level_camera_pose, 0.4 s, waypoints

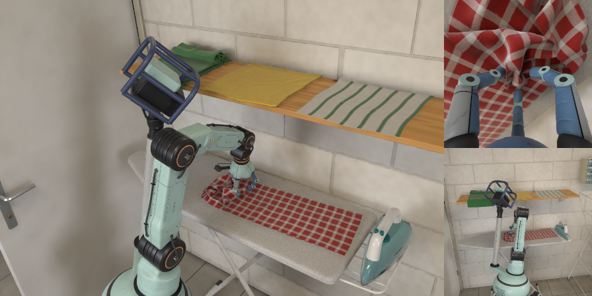R 8 957 1313, -4 99 17, 46 -13 88, 46, tips 0 -31 146, 27 16 147, -26 15 146. Camera 1866, -4 50 86, 100 7 0
R502739578496599517546487588046t500500500i500500500m500500500

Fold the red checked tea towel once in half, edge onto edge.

R502734578496598517546487588046t500498500i502501500m498501500
